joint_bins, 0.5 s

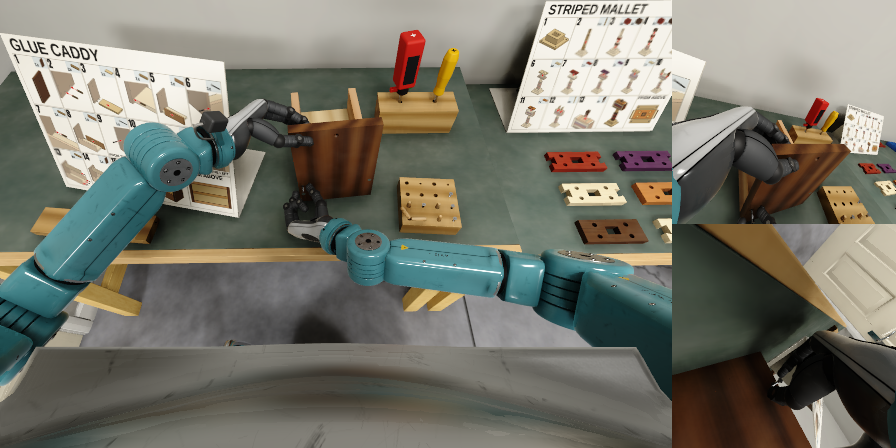R joints 41 20 -86 98 -30 -36 -37, 466 70 858, 98 19 -6, -19 86 -47, 9, tips 15 29 124, 15 63 125, 6 44 73. L joints 27 35 -34 117 43 -43 75, 494 52 994, 7 -89 -45, -100 -9 4, 11, tips 16 -34 124, 21 -60 125, 4 -61 124. Torso joints 328. Base. Head 0 62. Camera 124 0 1365, 47 0 -88, 0 -100 0

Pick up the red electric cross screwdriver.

122 131 127 138 124 122 126 24 128 129 128 128 128 128 128 128 128 128 128 128 128 128 128 128 0 128 128 128 128 128 128 128 128 128 128 128 128 128 128 128
